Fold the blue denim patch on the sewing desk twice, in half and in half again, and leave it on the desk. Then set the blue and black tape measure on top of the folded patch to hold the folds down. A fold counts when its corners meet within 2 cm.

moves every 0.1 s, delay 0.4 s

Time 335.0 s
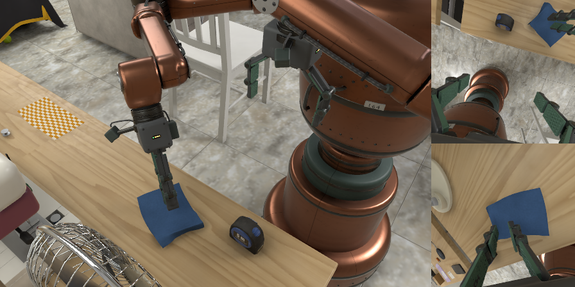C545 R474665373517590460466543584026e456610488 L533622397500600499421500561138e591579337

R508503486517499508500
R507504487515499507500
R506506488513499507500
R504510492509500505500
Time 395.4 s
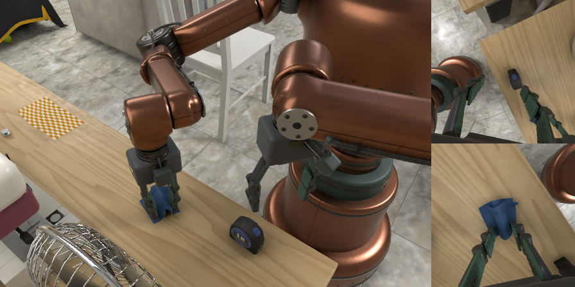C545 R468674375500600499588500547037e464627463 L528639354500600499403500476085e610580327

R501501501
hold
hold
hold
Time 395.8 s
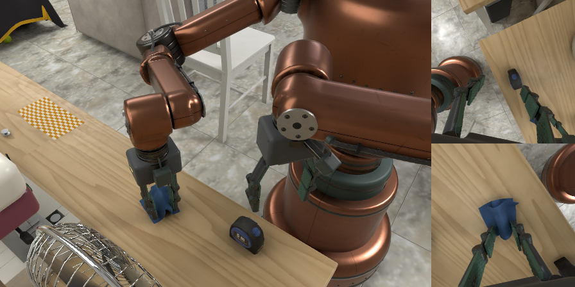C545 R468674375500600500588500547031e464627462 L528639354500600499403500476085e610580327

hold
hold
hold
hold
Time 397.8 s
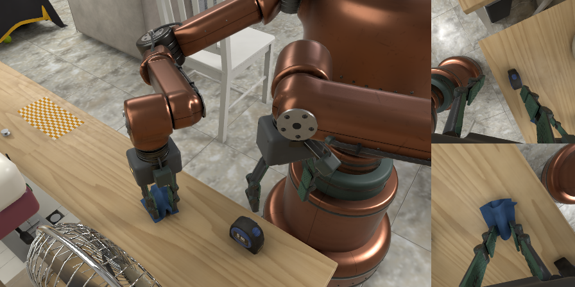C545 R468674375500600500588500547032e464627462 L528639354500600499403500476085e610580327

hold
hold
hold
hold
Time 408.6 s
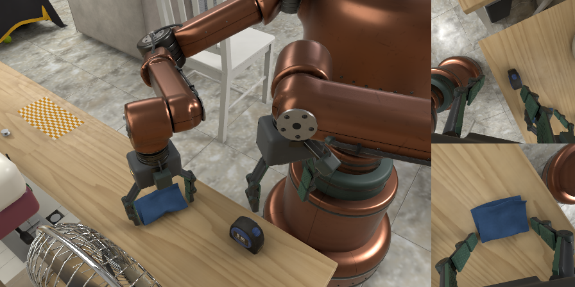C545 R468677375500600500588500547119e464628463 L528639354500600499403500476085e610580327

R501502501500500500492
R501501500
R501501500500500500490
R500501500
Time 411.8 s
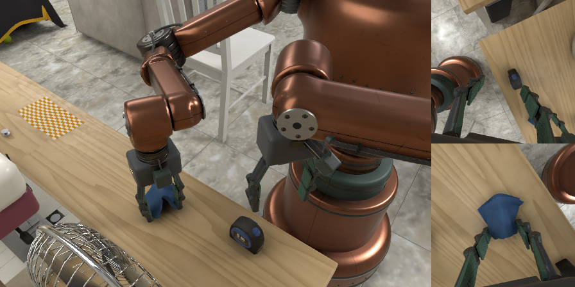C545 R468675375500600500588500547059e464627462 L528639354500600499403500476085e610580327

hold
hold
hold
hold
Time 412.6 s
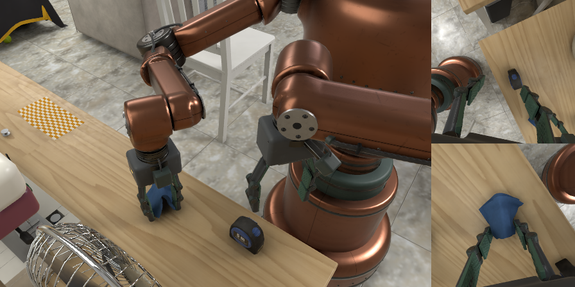C545 R468675375500600500588500547052e464627463 L528639354500600499403500476085e610580327

hold
hold
hold
hold
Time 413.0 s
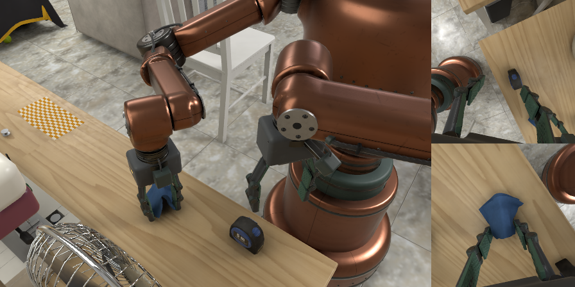C545 R468675375500600500588500547052e464627463 L528639354500600499403500476085e610580327

hold
hold
hold
hold
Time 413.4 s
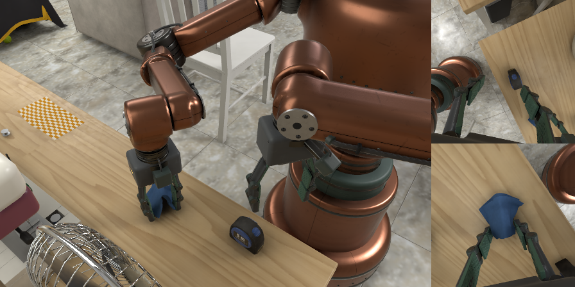C545 R468675375500600500588500547052e464627463 L528639354500600499403500476085e610580327

hold
hold
hold
hold
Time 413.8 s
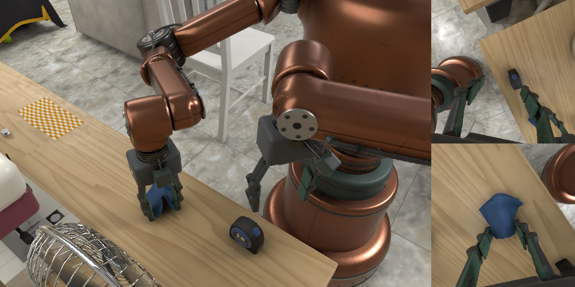C545 R468675375500600500588500547052e464627463 L528639354500600499403500476085e610580327

hold
hold
hold
hold
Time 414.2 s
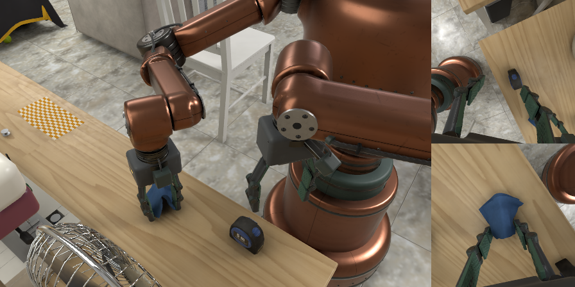C545 R468675375500600500588500547052e464627463 L528639354500600499403500476085e610580327

hold
hold
hold
hold
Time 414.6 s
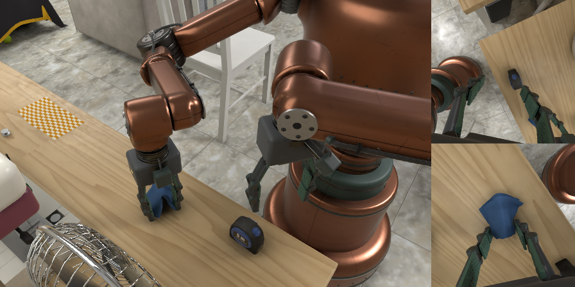C545 R468675375500600500588500547052e464627463 L528639354500600499403500476085e610580327

hold
hold
hold
hold
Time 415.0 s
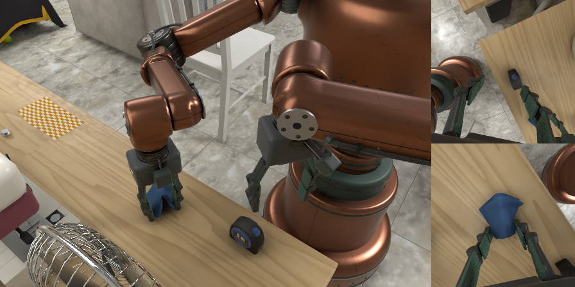C545 R468675375500600500588500547052e464627463 L528639354500600499403500476085e610580327

hold
hold
hold
hold
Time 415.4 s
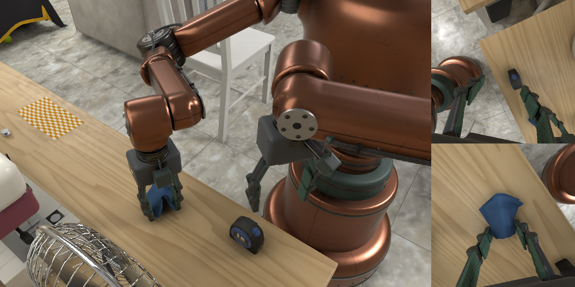C545 R468675375500600500588500547052e464627463 L528639354500600499403500476085e610580327

hold
hold
hold
hold
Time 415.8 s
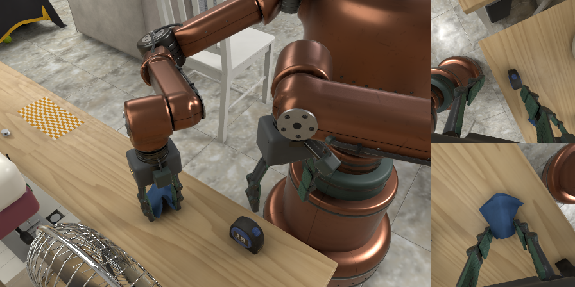C545 R468675375500600500588500547052e464627463 L528639354500600499403500476085e610580327

hold
hold
hold
hold
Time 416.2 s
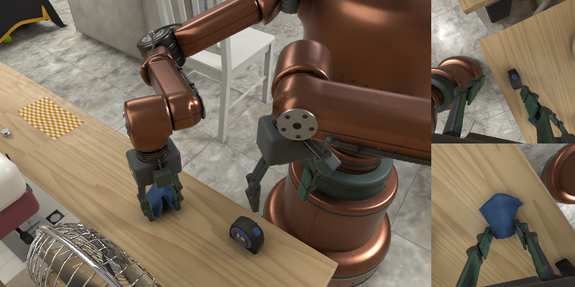C545 R468675375500600500588500547052e464627463 L528639354500600499403500476085e610580327

R500502501500500500492
hold
R500501501
hold
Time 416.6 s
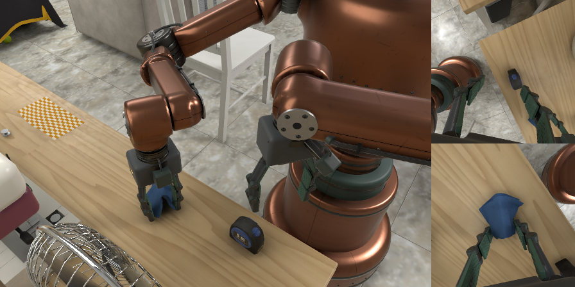C545 R468675375500600500588500547052e464627463 L528639354500600499403500476085e610580327

hold
hold
hold
hold
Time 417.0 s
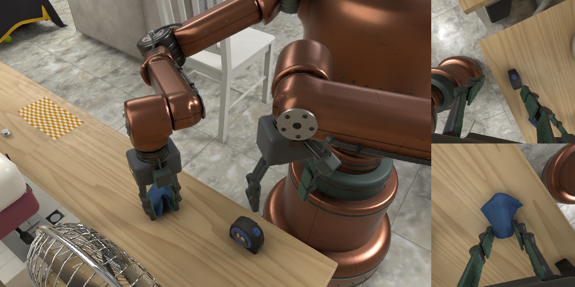C545 R468675375500600500588500547044e464627463 L528639354500600499403500476085e610580327

hold
hold
hold
hold
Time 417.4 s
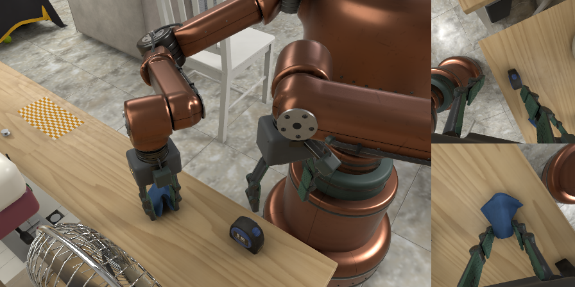C545 R468675375500600500588500547044e464627463 L528639354500600499403500476085e610580327

hold
hold
hold
hold
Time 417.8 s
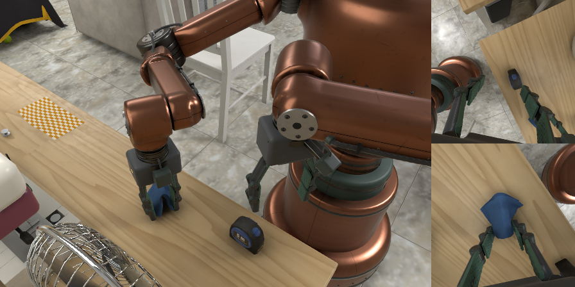C545 R468675375500600500588500547044e464627463 L528639354500600499403500476085e610580327

hold
hold
hold
hold
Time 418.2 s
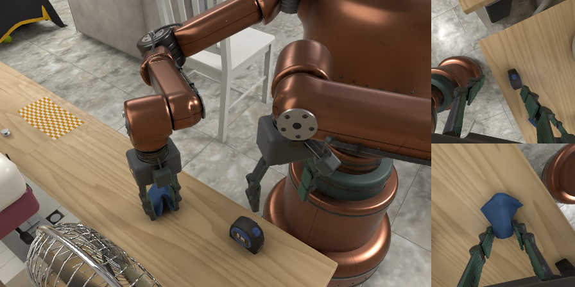C545 R468675375500600500588500547044e464627463 L528639354500600499403500476085e610580327

hold
hold
hold
hold
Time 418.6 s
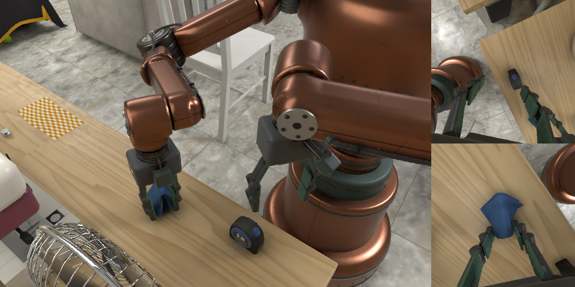C545 R468675375500600500588500547044e464627463 L528639354500600499403500476085e610580327

hold
hold
hold
hold
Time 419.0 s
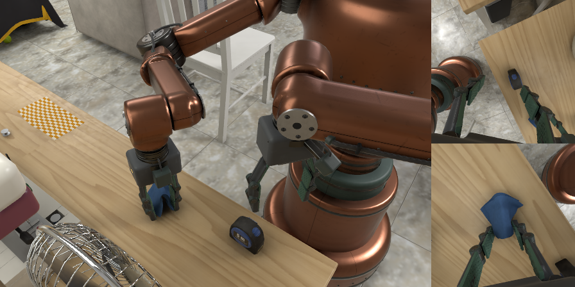C545 R468675375500600500588500547044e464627463 L528639354500600499403500476085e610580327

hold
hold
hold
hold
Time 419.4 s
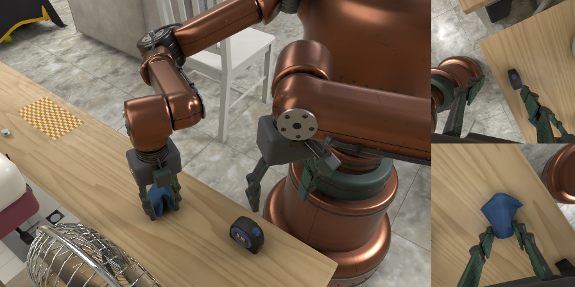C545 R468675375500600500588500547044e464627463 L528639354500600499403500476085e610580327

hold
hold
hold
hold
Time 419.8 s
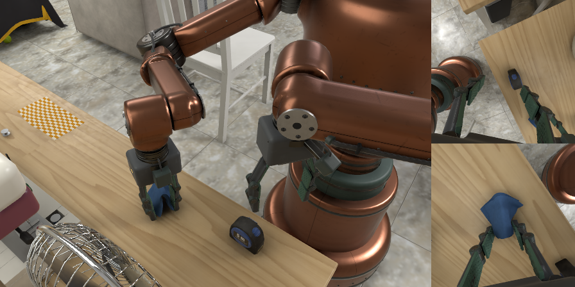C545 R468675375500600500588500547044e464627463 L528639354500600499403500476085e610580327

hold
hold
hold
hold
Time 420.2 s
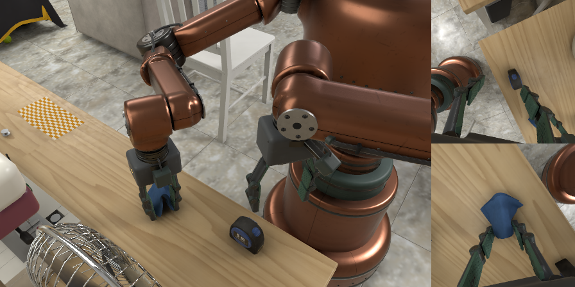C545 R468675375500600500588500547044e464627463 L528639354500600499403500476085e610580327

hold
hold
hold
hold
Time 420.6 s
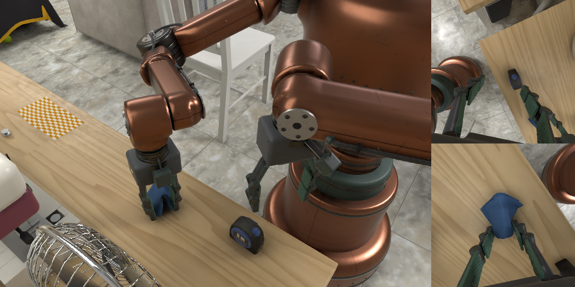C545 R468675375500600500588500547044e464627463 L528639354500600499403500476085e610580327

hold
hold
hold
hold
